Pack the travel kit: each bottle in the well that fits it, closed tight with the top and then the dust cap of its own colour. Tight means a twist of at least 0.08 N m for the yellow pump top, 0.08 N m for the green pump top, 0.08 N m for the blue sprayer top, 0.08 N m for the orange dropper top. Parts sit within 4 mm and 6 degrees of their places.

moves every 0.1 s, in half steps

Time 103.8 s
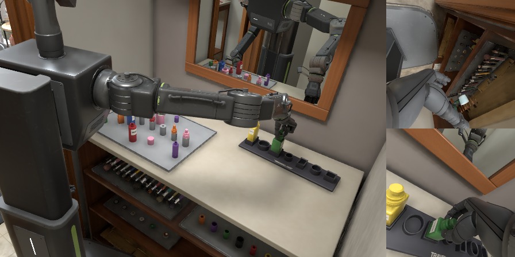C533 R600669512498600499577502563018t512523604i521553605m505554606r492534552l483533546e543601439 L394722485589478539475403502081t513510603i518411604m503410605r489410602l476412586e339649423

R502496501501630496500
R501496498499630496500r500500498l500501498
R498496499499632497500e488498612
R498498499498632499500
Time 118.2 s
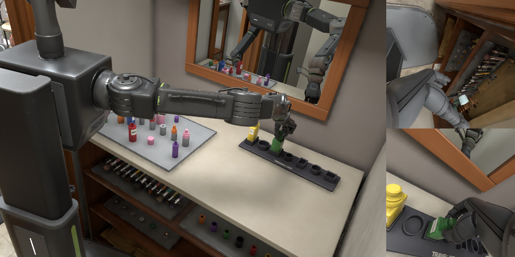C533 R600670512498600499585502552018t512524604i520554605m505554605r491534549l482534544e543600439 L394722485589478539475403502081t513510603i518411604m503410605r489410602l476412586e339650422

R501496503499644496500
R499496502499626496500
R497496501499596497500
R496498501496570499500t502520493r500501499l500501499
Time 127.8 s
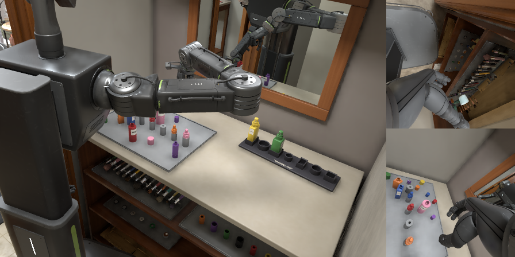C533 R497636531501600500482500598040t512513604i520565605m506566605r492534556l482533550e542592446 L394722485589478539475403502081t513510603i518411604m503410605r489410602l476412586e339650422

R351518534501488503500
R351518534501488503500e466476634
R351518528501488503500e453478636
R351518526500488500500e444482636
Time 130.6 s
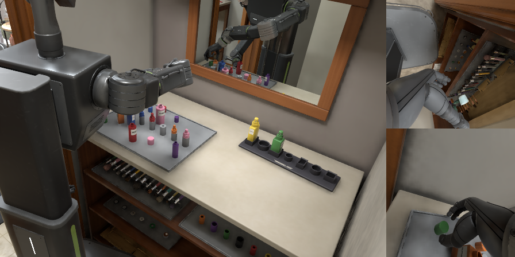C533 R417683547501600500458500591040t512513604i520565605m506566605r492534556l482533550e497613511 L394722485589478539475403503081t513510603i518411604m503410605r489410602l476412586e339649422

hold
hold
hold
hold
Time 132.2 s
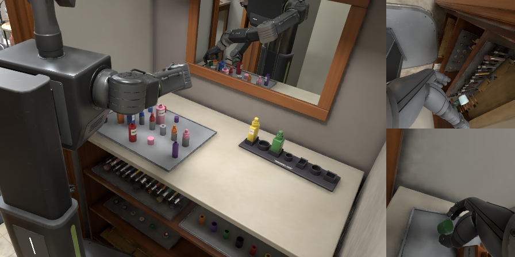C533 R417688548500600500459500591040t512513604i520565605m506566605r492534556l482533550e496616510 L394722485589478539475403503081t513510603i518411604m503410605r489410602l476412586e339649422

hold
hold
hold
Rt500503500i500498500m500497500
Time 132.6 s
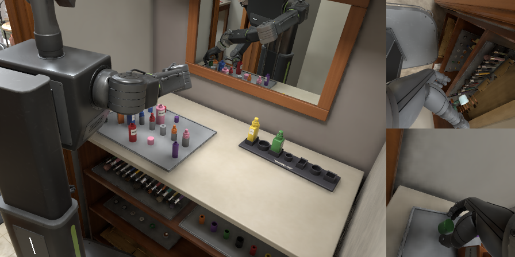C533 R417688548500600500458500591040t512513604i520565605m506566605r492534556l482533550e496617510 L394722485589478539475403503081t513510603i518411604m503410605r489410602l476412586e339649422

Rt500505500i500495500m500495500
hold
Rt500504500i500496500m500495500
Rt500503500i500496500m500495500
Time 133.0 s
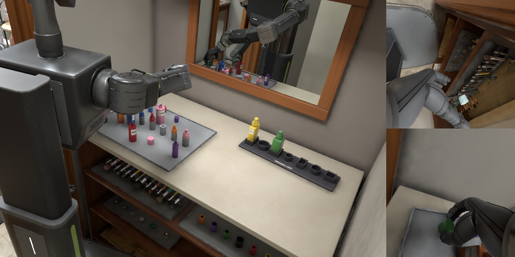C533 R417688548500600500458500591030t512518604i520561605m506560605r492534556l482533550e496617510 L394722485589478539475403503081t513510603i518411604m503410605r489410602l476412586e339649422

Rt500503500i500496500m500495500
Rt500504500i500496500m500495500
Rt500504500i500496500m500495500
Rt500501500i500496500m500495500
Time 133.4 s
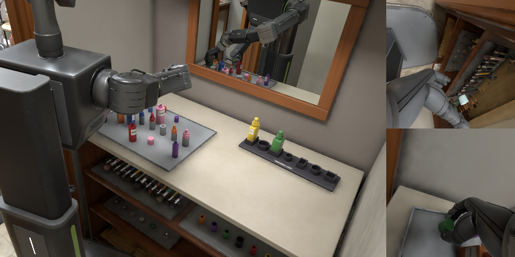C533 R417688548500600500458500591022t512521604i520556605m506555605r492534556l482533550e496617510 L394722485589478539475403503081t513510603i518411604m503410605r489410602l476412586e339649422

Ri499501500m500499500
Rt501509498i499498499m499497498r500500499l500500499
Rt502518495i499495498m499494497r500500497l500500498
R501496498t502522493i499491497m499491496
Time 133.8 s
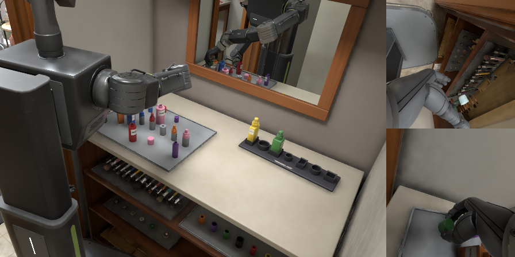C533 R417688548500600500458500591020t513523604i520556605m505554605r492534554l482533549e496617510 L394722485589478539475403503081t513510603i518411604m503410605r489410602l476412586e339649422

R503474497t502519494m500490496r500500498l500500498
R507444498t501519494i498490497r500500498l501500498
R521412494500502500500t500513496i499493498m500493497r500500498e527436500
R538392491500506500500r500500498l500500498e542420492
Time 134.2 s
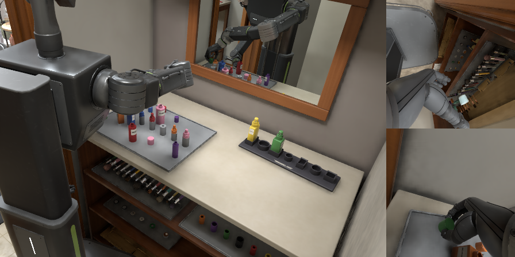C533 R418681548500600500459500591019t513523604i520555605m505554605r492534552l483533547e498612511 L394722485589478539475403503081t513510603i518411604m503410605r489410602l476412586e339650422

R566392483500508500500t501515495i499492498m500492497r500500498l500500498
R593406477498510499500t501517495i499491498m500491497r500500498
R617432474498512499500t501519494i498490498m500490496r500500498l500501498
R633456471498514499500r500501498e605456420
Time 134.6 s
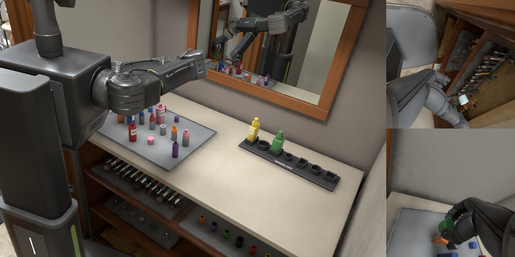C533 R431666545499600500463499593019t513523604i520555605m505554605r492534549l482534544e510601505 L394722485589478539475403503081t513510603i518411604m503410605r489410602l476412586e339650422

R641472471498514499500
R643482472498514499500l500501499
R643488474498512499500
R643494474501512498500r500501499e584488382
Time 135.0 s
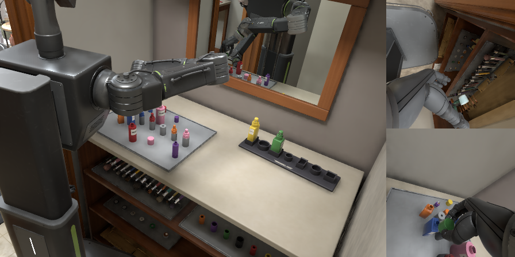C533 R453662541499600500470500595019t513523604i520555605m505553605r492535548l482535543e527597489 L394722485589478539475403503081t513510603i518411604m503410605r489410602l476412586e339650422

R643496472501514498500e575490375
R642494468500514500500e564488369
R643492466498514499500
R645492466498514499500
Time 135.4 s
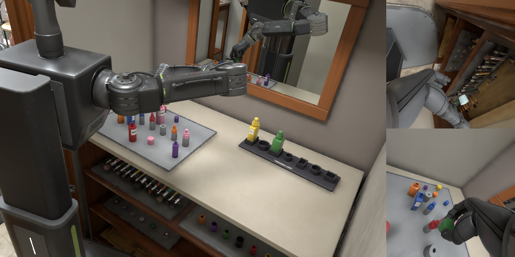C533 R477661536499600501477499597019t513523604i520555605m505553605r492535547l482535543e538595467 L394722485589478539475403503081t513510603i518411604m503410605r489410602l476412586e339649422

R646492471499514497500
R645492473498514499500
R644490474500512500500
R644492474500512500500
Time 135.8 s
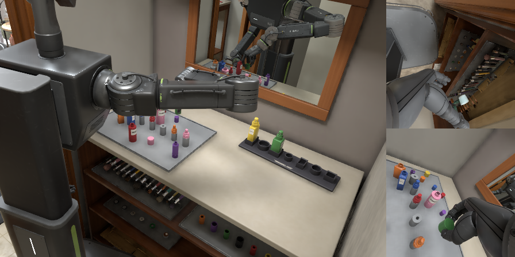C533 R501660532499600500485500599019t513523604i520555605m505553605r492535547l482535543e543596447 L394722485589478539475403502081t513510603i518411604m503410605r489410602l476412586e339649423

R642492476501512498500
R642490476499514497500
R640490475499514497500
R642492476501514498500
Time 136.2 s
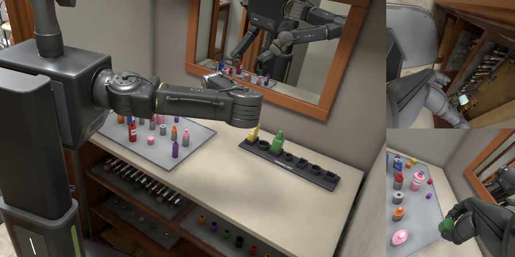C533 R524658527499600500492500600019t513523604i520555605m505553605r492535547l482535543e542598433 L394722485589478539475403502081t513510603i518411604m503410605r489410602l476412586e339649423

R643494474501514498500
R641494471500514500500
R642492469500512500500
R641490467501512498500
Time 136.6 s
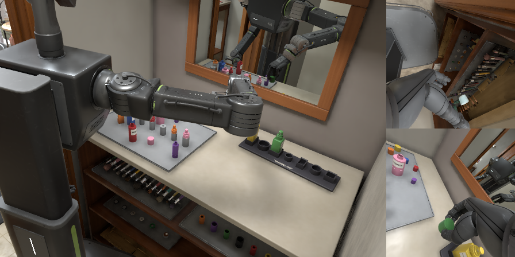C533 R548658523499600500499500600019t513523604i520555605m505553605r492535547l482535543e541599427 L394722485589478539475403502081t513510603i518411604m503410605r489410602l476412586e339649423

R641486467501512498500
R640486469499514497500
R641486471499514497500
R641490473499512497500t500519494i499490497r499501500
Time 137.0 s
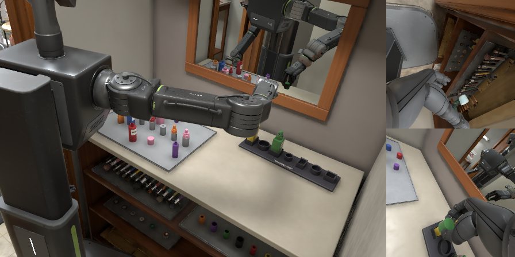C533 R571656517499600500506500600019t513523604i520555605m505553605r492535547l482535543e542599428 L394722485589478539475403502081t513510603i518411604m503410605r489410602l476412586e339649423

R638494476e508488555 Le500502500
R631502477
R615508480
R593514485
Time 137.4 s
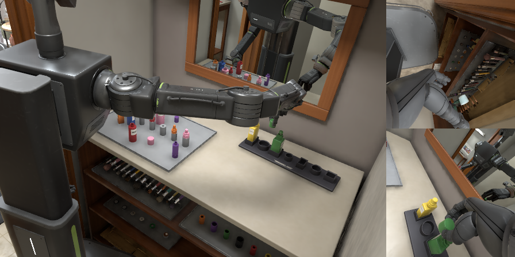C533 R593656513499600500510500600018t512523604i520554605m505554605r491536547l482535543e543598438 L394722485589478539475403502081t513510603i518411604m503410605r489410602l476412586e339650422

R557512493
R526508498
R506502500
hold
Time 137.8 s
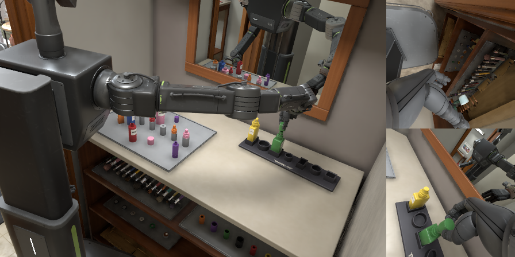C533 R600658512499600500510500600018t511523604i520554605m505554605r491536547l482535543e543599445 L394722485589478539475403503081t513510603i518411604m503410605r489410602l476412586e339649422

hold
hold
hold
hold
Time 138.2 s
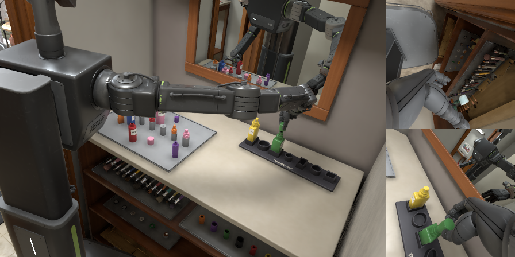C533 R600658512500600500510500600018t511523604i520554605m505554605r491536547l482535543e543599445 L394722485589478539475403502081t513510603i518411604m503410605r489410602l476412586e339650422

R496498501
Rt503519494i498491496
hold
R496498501
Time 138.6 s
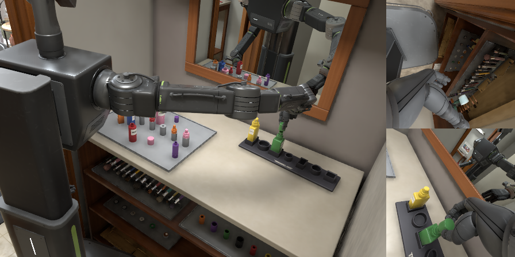C533 R600658512500600500510500600018t512523604i520554605m505553605r491536547l482535543e543599445 L394722485589478539475403502081t513510603i518411604m503410605r489410602l476412586e339650422

Rt501513496i499494498m500494497
Rm500494498
hold
R496498499503500499500
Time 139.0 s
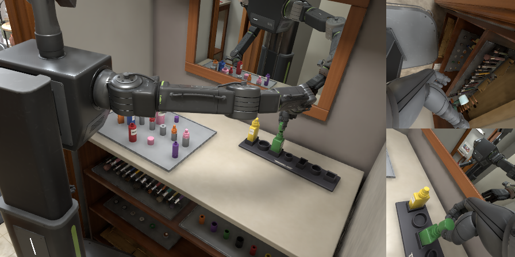C533 R600658513500600500510500600019t513523604i520554605m505554605r491536547l482535543e543599445 L394722485589478539475403502081t513510603i518411604m503410605r489410602l476412586e339650422

R497500497506500495500
R497504495506500494500
R499508496
R499510496
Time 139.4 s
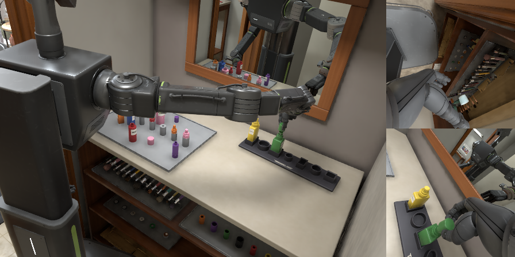C533 R600658512502600503510497599019t513523604i520555605m505554605r491536547l482535543e543599443 L394722485589478539475403502081t513510603i518411604m503410605r489410602l476412586e339650422

R499510497
R498510499
R496510499
R496510499
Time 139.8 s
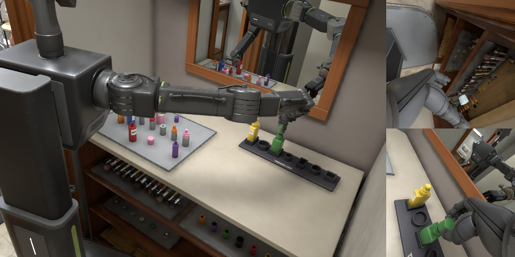C533 R600660512503600503510497599019t513523604i520555605m505554605r491536547l482535543e543600443 L394722485589478539475403502081t513510603i518411604m503410605r489410602l476412586e339650422

R496510499
R496510499
R496512501
R496512501
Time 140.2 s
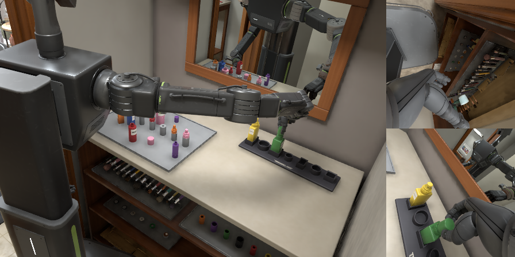C533 R600663512503600503510497599019t513523604i520555605m505554605r491536547l482535543e543601443 L394722485589478539475403502081t513510603i518411604m503410605r489410602l476412586e339650422

R498512499
R498510499
R498510499
R496512499
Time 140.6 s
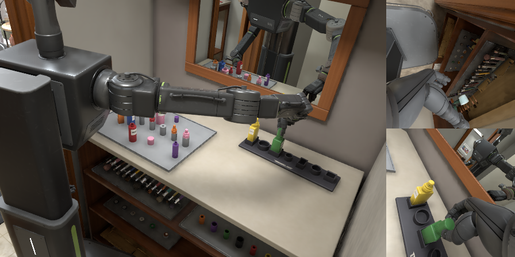C533 R600664512503600503510497599019t512523604i520555605m505554605r491536547l482535543e543601444 L394722485589478539475403502081t513510603i518411604m503410605r489410602l476412586e339649422

R498514499t501515496i498492498m500492497
R497514501t502517495i498491497m500491496
Rt502519494i498490497m499490496
R498512499
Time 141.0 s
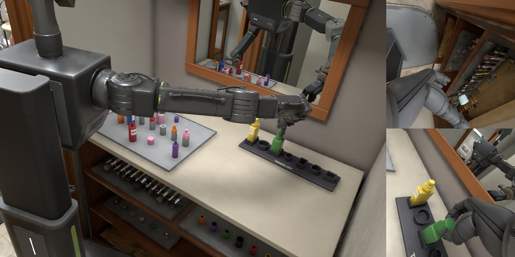C533 R600665512503600503510496599018t512523604i520554604m505554605r491536547l482535543e543602444 L394722485589478539475403502081t513510603i518411604m503410605r489410602l476412586e339649422

hold
hold
hold
R499504502t502514496i499493498m500492497
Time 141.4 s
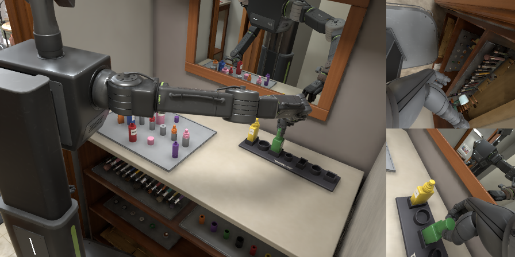C533 R600665512503600503510496599018t512523604i520554604m504554605r491536547l482535543e543602444 L394722485589478539475403502081t513510603i518411604m503410605r489410602l476412586e339650422

R499496502t501505499i500498499m500497499
R499492502t500499500i500501500m500501500
R497484501t500499500i500501500
R494466500t500499500i500502500m500502500
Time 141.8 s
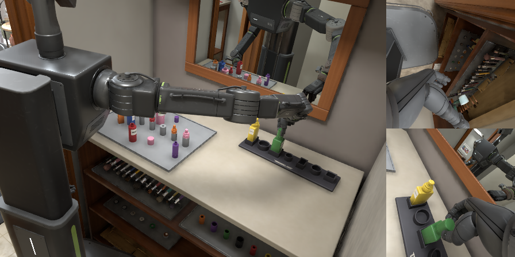C533 R600664512503600503510497599022t512521604i520556604m504555605r491536547l482535543e543602444 L394722485589478539475403502081t513510603i518411604m503410605r489410602l476412586e339650422

R482446503t500498500i500502500m500502500
R453438515500498500500t500495500i500506500m500507500r500499501l500499501
R421442530500492500500t500491500i500510501m500510500r500500503
R393460548500486500500t501493500i500508501m501509500r500500504l500498504
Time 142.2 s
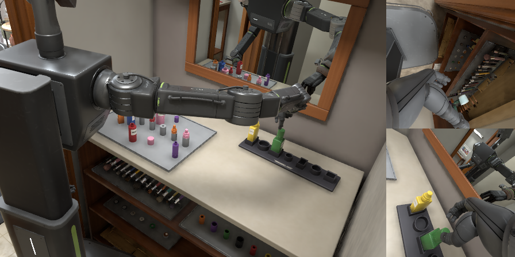C533 R594656514503600503509497600033t512516604i520562605m504562605r491535548l481534544e543599438 L394722485589478539475403502081t513510603i518411604m503410605r489410602l476412586e339650422

R377478557499482502500r500499502e498488479 Le498500499
R369496563499478502500r500498504l501498503
R365508562499478502500l501499502
R364514558499476502500r500499504
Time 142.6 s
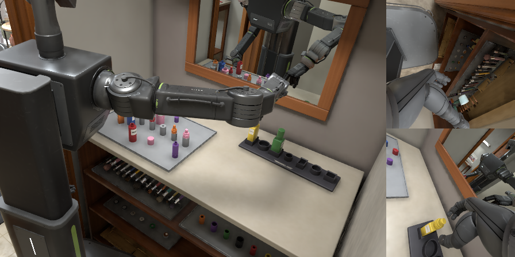C533 R575654524503600503498497600042t513512604i520566605m505567605r491534553l482532548e543597435 L394722485589478539475403502081t513510603i518411604m503410605r489410602l476412586e339650422

R364516553499476502500r500500502l501500501
R364516553499476502500l500500501
R363516555499476502500r500500501e500490540
R364516558499476502500e500484552
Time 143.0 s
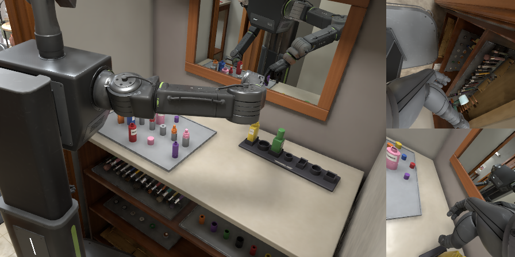C533 R553657533502600502485498599042t513512604i520566605m505567605r491534555l482532549e543597439 L394722485589478539475403502081t513510603i518411604m503410605r489410602l476412586e339650422

R364518558499476502500l500501501
R366520560499476502500
R367522563499478502500
R366520565499478502500e486486590
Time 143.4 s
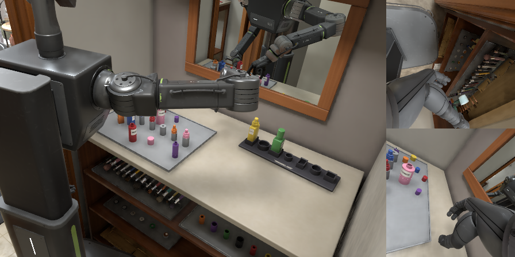C533 R532660543501600502472499596042t513512604i520566605m505567605r491534556l482533550e542594450 L394722485589478539475403502081t513510603i518411604m503410605r489410602l476412586e339649423

R367518563499476502500e481484595
R366514560500476500500
R365514556500476500500
R367514554500478500500
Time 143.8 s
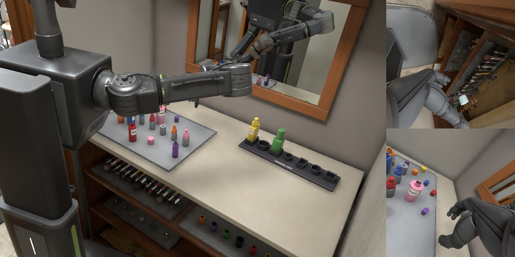C533 R510663553501600501460499591042t513512604i520566605m505567605r491534556l482533550e539592466 L394722485589478539475403503081t513510603i518411604m503410605r489410602l476412586e339650422

R369514555500478500500
R370516559500478500500e449502601
R369516561499476502500e440506605
R368514559499476502500e432506602
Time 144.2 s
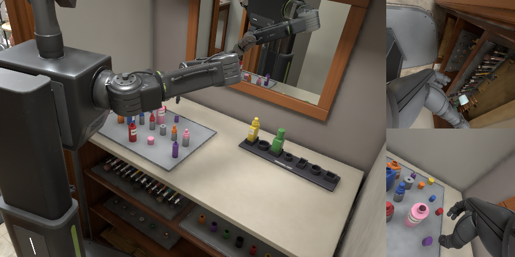C533 R492665562501600501450500587042t513512604i520566605m505567605r491534556l482533550e531592482 L394722485589478539475403503081t513510603i518411604m503410605r489410602l476412586e339650422

R365512556499476502500
R365508554500478500500
R367508554502478501500
R371512558502478501500
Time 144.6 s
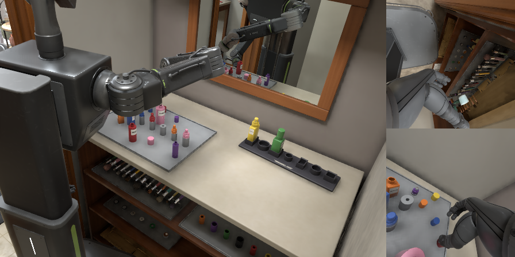C533 R468668573500600499437501578042t513512604i520566605m505567605r491534556l482533550e519595497 L394722485589478539475403503081t513510603i518411604m503410605r489410602l476412586e339650422

R374520561502480501500e402540576
R378532560502486501500e395546572
R386544556e392546562
R412558539e410552545
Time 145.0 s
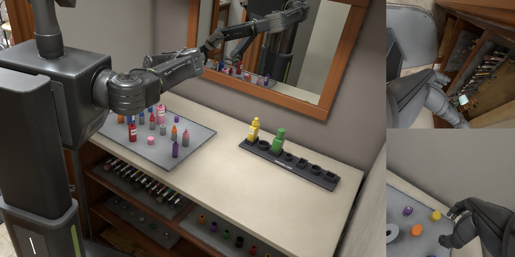C533 R447672583500600499430501572042t513512604i520566605m505567605r491534556l482533550e503602509 L394722485589478539475403503081t513510603i518411604m503410605r489410602l476412586e339650422

R442562524e435550526
R472548510e462536513
R491528503e481520507
hold
